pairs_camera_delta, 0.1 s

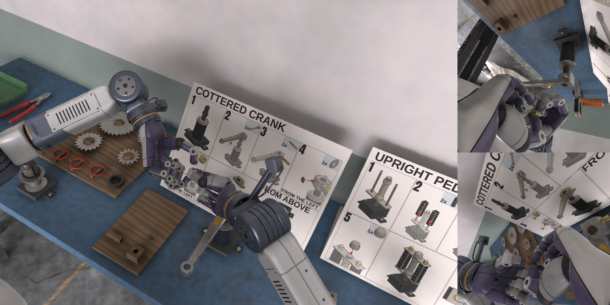R -81 39 741, -88 -40 27, 26 9 96, 1, tips 19 34 106, 19 56 108, 7 45 62, -10 42 56, -22 42 51. L -70 41 734, 88 40 -26, 36 -91 -19, 13, tips 17 -27 106, 17 -66 107, 7 -43 74, -10 -40 66, -22 -40 59. Base. Camera 775, 10 -71 -70

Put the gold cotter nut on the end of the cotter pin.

R: position x=+0 y=+0 z=+0 grip=-1 thumb thumb_x=+1 thumb_y=+5 thumb_z=-2 index index_x=+1 index_y=-7 index_z=-4 middle middle_x=+0 middle_y=+0 middle_z=+0 ring ring_x=+0 ring_y=+0 ring_z=+0 little little_x=+1 little_y=-1 little_z=+1 | L: position x=+3 y=+1 z=-1 rotation rx=-0.4 ry=-0.2 rz=+0.1 grip=+1 thumb thumb_x=+0 thumb_y=-1 thumb_z=+0 index index_x=+0 index_y=+0 index_z=+0 middle middle_x=+0 middle_y=+0 middle_z=+0 ring ring_x=+0 ring_y=+0 ring_z=+0 little little_x=+0 little_y=+0 little_z=-1 | base forward=+0 left=+0 turn_left=+0.0
